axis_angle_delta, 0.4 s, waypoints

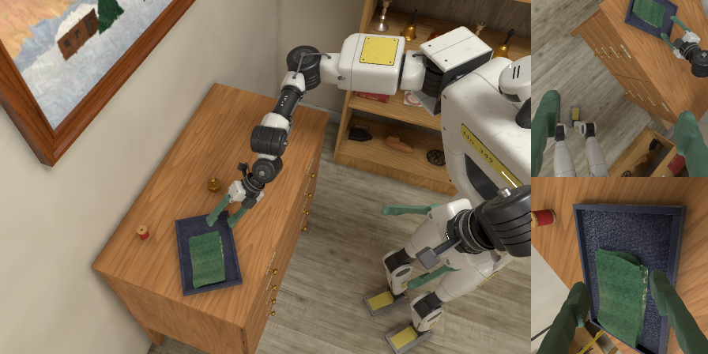R 741 -306 92, 62 -2 -79, -79 2 -62, 67. L 513 140 535, 18 -42 -89, -9 -91 41, 124. Camera 894 368 1242, -24 -54 -81, -91 41 0

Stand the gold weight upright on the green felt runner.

right position: -0.1 -1.0 1.6; rotation: 0.05 0.98 -0.17 0.2; gripper: 7.0
left position: 0.0 0.0 0.0
